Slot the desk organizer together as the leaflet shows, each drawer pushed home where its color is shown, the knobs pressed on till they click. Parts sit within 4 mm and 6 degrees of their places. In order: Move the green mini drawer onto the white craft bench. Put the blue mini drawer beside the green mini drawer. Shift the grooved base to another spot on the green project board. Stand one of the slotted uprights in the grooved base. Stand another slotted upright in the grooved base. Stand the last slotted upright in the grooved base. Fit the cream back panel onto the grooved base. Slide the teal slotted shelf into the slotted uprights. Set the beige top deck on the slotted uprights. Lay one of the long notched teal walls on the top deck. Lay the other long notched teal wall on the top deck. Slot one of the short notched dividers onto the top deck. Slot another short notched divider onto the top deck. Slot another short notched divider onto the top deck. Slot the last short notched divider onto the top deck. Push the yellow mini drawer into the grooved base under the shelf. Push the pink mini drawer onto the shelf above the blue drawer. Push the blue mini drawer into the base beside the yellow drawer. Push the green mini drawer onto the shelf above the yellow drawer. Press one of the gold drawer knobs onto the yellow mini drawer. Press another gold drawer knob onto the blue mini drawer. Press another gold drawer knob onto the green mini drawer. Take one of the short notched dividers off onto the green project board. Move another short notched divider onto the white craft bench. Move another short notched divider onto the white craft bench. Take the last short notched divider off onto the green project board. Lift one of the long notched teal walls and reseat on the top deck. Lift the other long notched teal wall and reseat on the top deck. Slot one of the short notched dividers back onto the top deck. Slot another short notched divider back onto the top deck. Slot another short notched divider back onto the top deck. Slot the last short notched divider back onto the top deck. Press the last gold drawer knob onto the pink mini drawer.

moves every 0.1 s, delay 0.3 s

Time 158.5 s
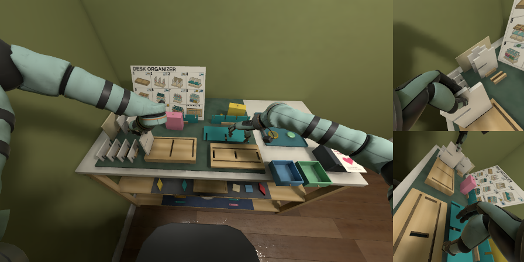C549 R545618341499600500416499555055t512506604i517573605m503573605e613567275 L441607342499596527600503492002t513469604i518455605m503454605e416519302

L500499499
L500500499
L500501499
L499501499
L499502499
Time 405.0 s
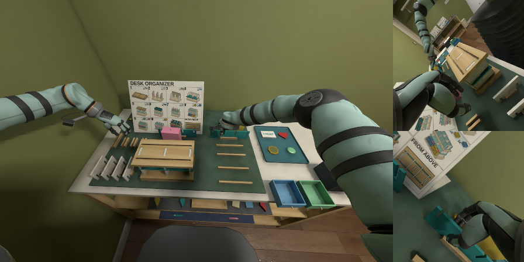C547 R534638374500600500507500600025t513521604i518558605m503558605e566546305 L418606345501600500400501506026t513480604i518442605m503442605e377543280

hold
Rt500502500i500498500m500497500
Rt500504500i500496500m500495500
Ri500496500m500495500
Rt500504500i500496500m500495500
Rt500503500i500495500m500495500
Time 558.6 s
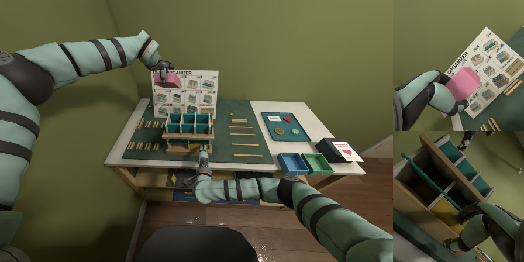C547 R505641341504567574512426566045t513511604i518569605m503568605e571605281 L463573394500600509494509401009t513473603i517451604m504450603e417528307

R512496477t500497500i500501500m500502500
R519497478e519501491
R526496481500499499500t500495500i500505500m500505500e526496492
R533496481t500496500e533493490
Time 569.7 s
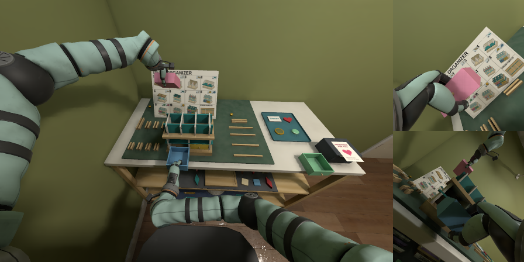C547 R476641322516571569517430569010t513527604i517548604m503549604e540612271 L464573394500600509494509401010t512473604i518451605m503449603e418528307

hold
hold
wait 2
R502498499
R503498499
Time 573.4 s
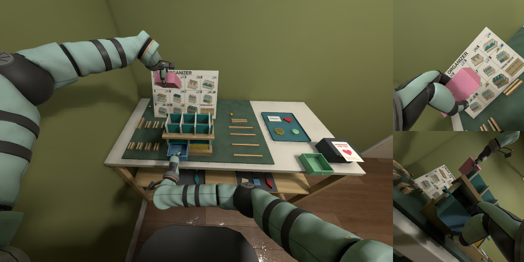C547 R476642335516572568514431570010t512527604i517549604m503550604e536607277 L464573394500600509494509401010t512473604i518451605m503449603e417528307

R501498505e498495504 Lt502490497i500503499m501503498
R501498504
R501499502
hold
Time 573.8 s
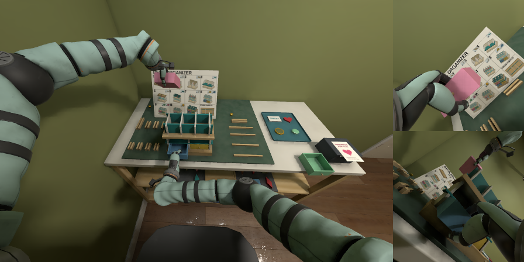C547 R476642338516572568515431570010t512527604i517549604m503550604e536604280 L464573394500600509494509401010t512473604i518451605m503449603e417528307

hold
Rt501510496i500497499m501497498
Rt500505499i500499500m500499500
Rt500499500i500501500m500501500
R501498499
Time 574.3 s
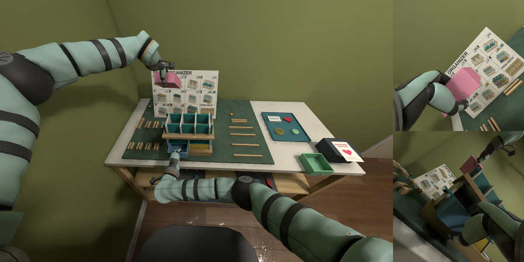C547 R476642339516572568514430570010t512527604i518549604m503550604e535603280 L464573394500600509494509401009t513473604i518451605m504450602e417528307

Rt500499500i500502500m500502500
Rt500498500i500502500m500503500
Rt500496500i500504500m500505500
Rt500495500i500506501m500506501
Rt500497500
Rm500503501
Rt501500500
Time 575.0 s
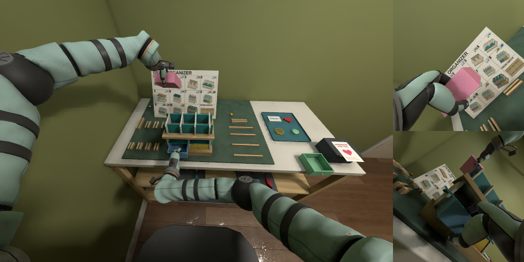C547 R476642339516572567514431571019t512522604i518553605m503554604e535603280 L464573394500600509494509401009t513473604i518451605m504450602e417528306

R501497499t501495500i500507500m500506500
R501495499t500498500i500504500m500504500
R501494499t500495500i500506500m500505500
R501493499t500491500i500509500m500508500 Lm500501500
Rt500486500i500513500m500513500
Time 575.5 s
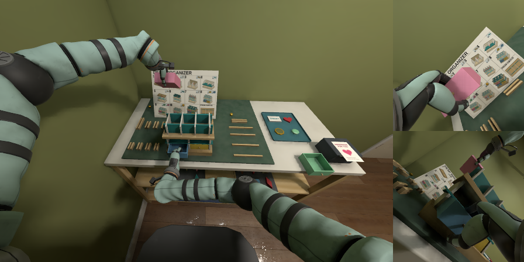C547 R476642339516572567514431571027t513520604i518558606m503559605e535603280 L464573394500600509494509401009t513473604i518451605m504450602e417528307

R501497498t500489500
R501495496
R500493492
R499490489
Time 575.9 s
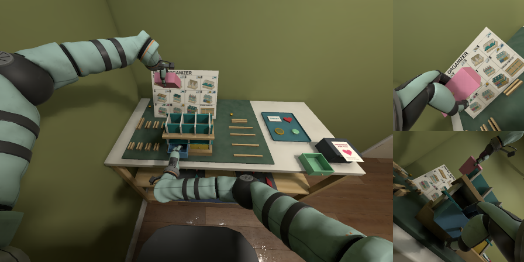C547 R476640339516572567514431571046t513510604i518569606m503569605e536602281 L464573394500600509494509401009t513473604i518451605m504450603e417528307

R498488487
R497487486
R497487486
R501492484501498500500e505499503
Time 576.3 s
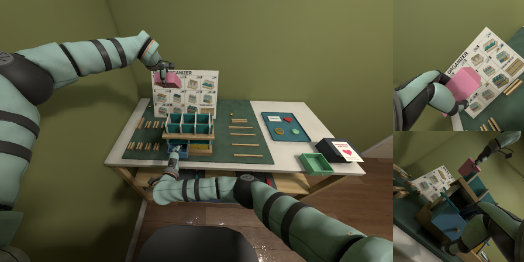C547 R475638337516572567514431571058t513504604i518575606m503575605e537602281 L464573394500600509494509401009t513473604i518451605m504450603e417528306

R506499483502495499500t500503500m500499500e513502503
R511507485503493499500t500506500i500496500m500495500e517505501
R512512487503493499500t500506500
R510512492502493499500i500496500m500495500
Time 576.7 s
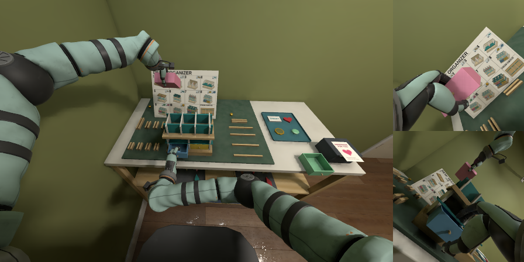C547 R474634332516572568514431571058t513504604i518575606m503575605e538602282 L464573394500600509494509401010t513473604i518451605m504450603e417528307

R508510498502493499500i500496500m500496500
R506507501502494499500t500503500i500499500m500499500
R505504501502495499500t500499500m500499500
R504501500501496500500t500502500i500499500m500499500
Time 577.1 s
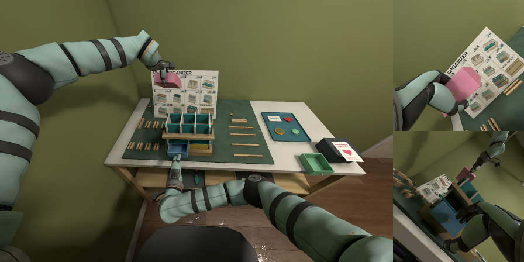C547 R478638326509569572505428569048t513510604i518571606m503570605e545604282 L464573394500600509494509401010t513473604i518451605m504450603e417528307

Rt500506500i500495500m500497500
Rt500501500i500498500m500499500
Rt500499500
R500499500t500497500m500501500
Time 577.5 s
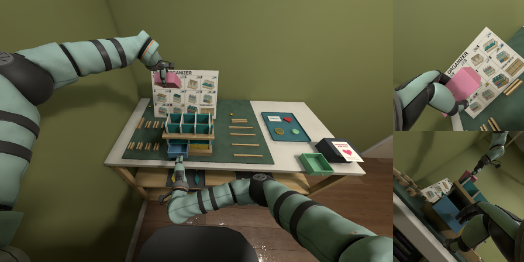C547 R480641326504567574498426567046t513511604i518569606m503568605e549604283 L463573394500600509494509401010t513473604i518451605m504450603e417528306

R500499501
R501499503
R501500504501500500500
R501500505
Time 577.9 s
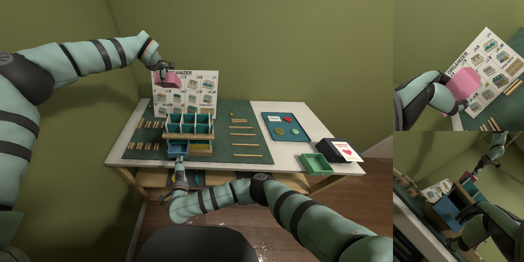C547 R480641327503567574498426567042t513512604i518567606m503567605e549604283 L463573394500600509494509401010t513473604i518451605m504450603e417528307

R501499505
R501498504
R501498504
R501498504
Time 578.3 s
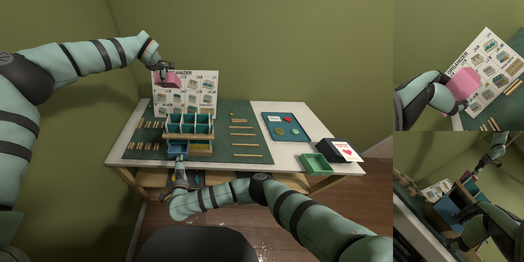C547 R480641329504567575498425567043t513511604i518567606m503567605e549604283 L463573394500600509494509401010t513473604i518451605m504450603e417528307

R501499504
R501499505
R501498504
R501498504
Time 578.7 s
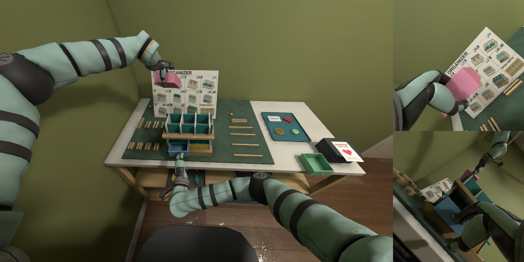C547 R480641331504567575498425567043t513511604i518567606m503567605e549603284 L463573394500600509494509401010t513473604i518451605m504450603e417528307

R501498504e498496504
R501498504
R500498505
R500499505
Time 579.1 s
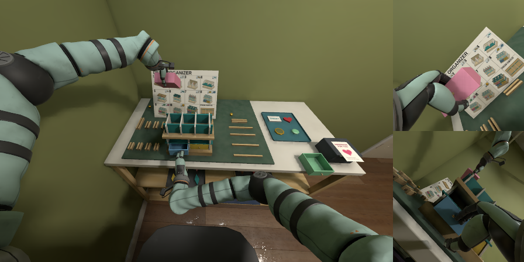C547 R480642333504567575498425567043t513511604i518567606m503567605e549603284 L463573394500600509494509401010t513473604i518451605m504450603e417528307

R501498505 Lm500500501
R501498504
R502498504
R502498505
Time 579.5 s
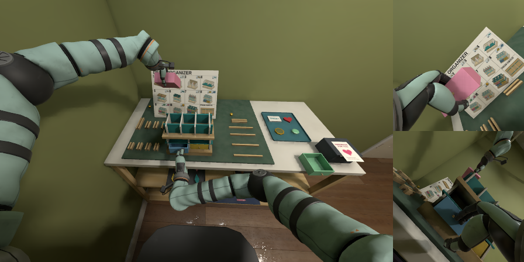C547 R480641336504566575498425567043t513511604i518567606m503567605e548602285 L463573394500600509494509401010t513473604i518451605m504450603e417528306

R501499505
R501499505
R501499505
R501498504
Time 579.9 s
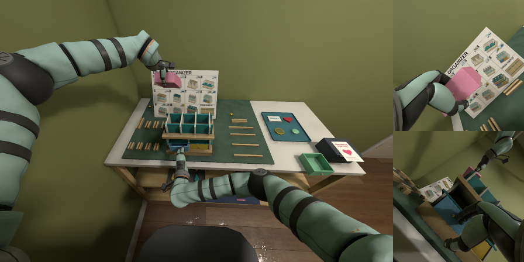C547 R480641338504567575498425567043t513511604i518567606m503567605e548601286 L463573394500600509494509401010t513473604i518451605m504449604e417528307

R501498503
R501498503
R501498503
R501498502
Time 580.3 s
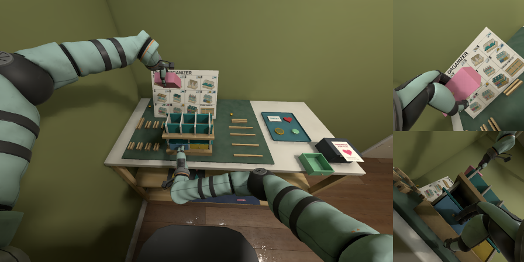C547 R480642341504567575498425567043t513511604i518567606m503567605e548601286 L463573394500600509494509401010t513473604i518451605m504449604e417528306

R501498502
R501499503
R501499499
Rm500502500
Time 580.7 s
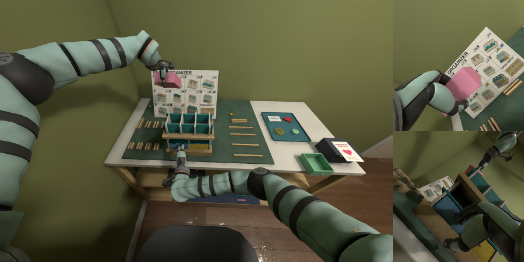C547 R480641342503566575498425566043t513511604i518567606m503567605e548601286 L463573394500600509494509401010t513473604i518451605m504449604e417528307

hold
Lm500502499
hold
hold
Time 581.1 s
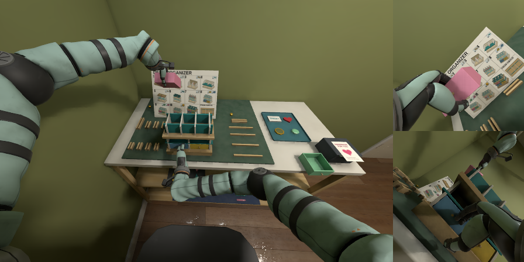C547 R480641343503566575498425566043t513511604i518567606m503567605e548601286 L463573394500600509494509401010t513473604i518451605m504449604e417528307

R501499497
R502499494
R502498489
R503496484t500499500i500501500
R507496480
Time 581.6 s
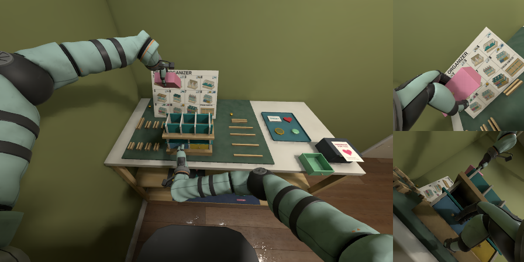C547 R480642342504566575498425567044t513511604i518567606m503568605e548601286 L463573394500600509494509401010t513473604i518451604m504450603e417528307

R511496478t500498500i500502500m500502500
R519496479e518501500
R527497481t500497500i500503500m500502500e525500501
R535497483499501500500t500496500i500504500m500503500e533500499
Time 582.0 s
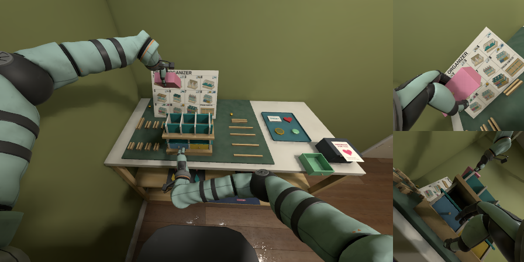C547 R482641336503567575498425567045t513511604i518568606m503568605e551602285 L463573394500600509494509401010t513473604i518451604m504450603e417528306

R542496484t500498500i500502500m500502500e539499498
R546495485t500495500i500505500m500505500e542496496
R547496486500501501500t500497500i500502500m500503500e543494494
R549496487t500494500i500506500m500506500e544491493
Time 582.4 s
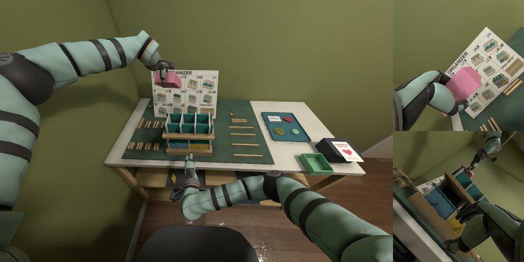C547 R493640327503567574498426567050t512508604i518571606m503571605e562603284 L463573394500600509494509401010t513473604i518451604m504450603e417528307

R550496488t500497500i500502500m500502500e544487492
R550497489t500495500i500504500m500504500e543484490
R550497490e541481489
R550498492500501500500i500503500e539477490
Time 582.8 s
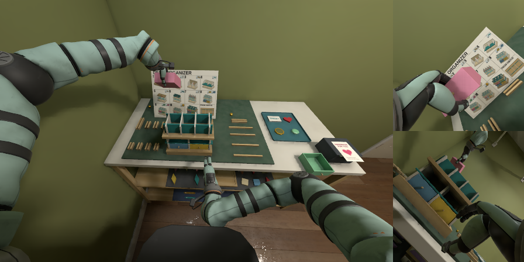C547 R513638321503568573499427568059t512504604i518575606m503575605e581600282 L463573394500600509494509401010t513473604i518451604m504450603e417528307

R550498495e536473490
R551498496m500501500e534470489
R551498496500500500500
R550498496
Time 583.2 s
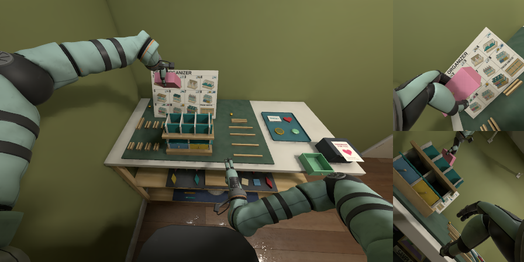C547 R534637316503568573500427568067t512499604i518579606m503579605e599592277 L463573394500600509494509401010t513473604i518451604m504450603e417528307

R550499496500501500500
R550499496e522471485
R550498496e519470486
R549498496499501500500e516472484
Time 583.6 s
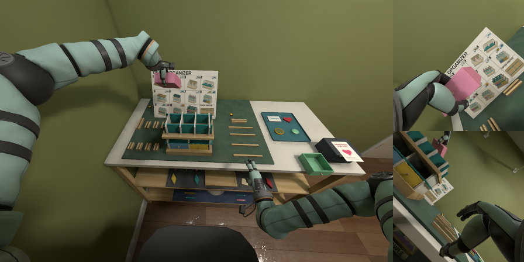C547 R557637315502568573500427568069t512499604i518580606m503580605e614578270 L463573394500600509494509401010t513473604i518451604m504450603e417528307

R549498496
R549499495e515481476
R549500494500500501500
R550500495
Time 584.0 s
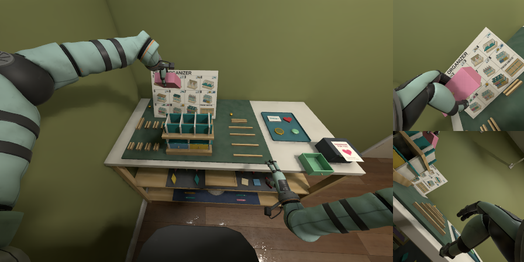C547 R579637313502569573501427569069t512499604i518580606m503580605e622566263 L463573394500600509494509401010t513473604i518451604m504450603e417528307

R550500495e508489480
R550499494
R550498494
R548498495500501500500
